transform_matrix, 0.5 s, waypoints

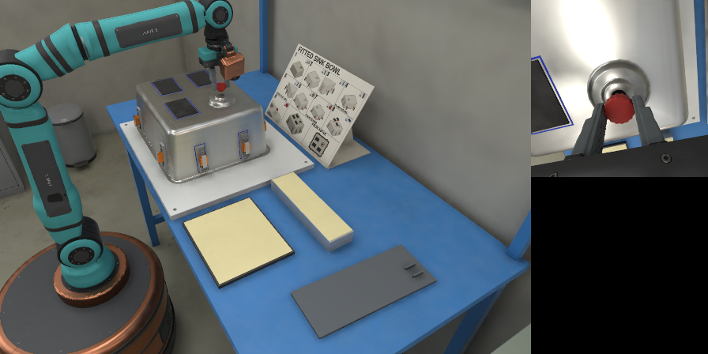R 589 -173 233, 0 0 -100, 96 -28 0, 33. Base. Camera -125 -1105 794, 55 56 -63, 71 -70 0
matrix: 0.285 0.959 -0.001 0.589 0.959 -0.285 -0.003 -0.173 -0.004 0.000 -1.000 0.233; gripper: 0.033
base: 0.000 0.000 0.000

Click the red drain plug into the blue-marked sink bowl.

matrix: 0.286 0.958 0.004 0.589 0.958 -0.286 0.000 -0.171 0.002 0.004 -1.000 0.222; gripper: 0.000
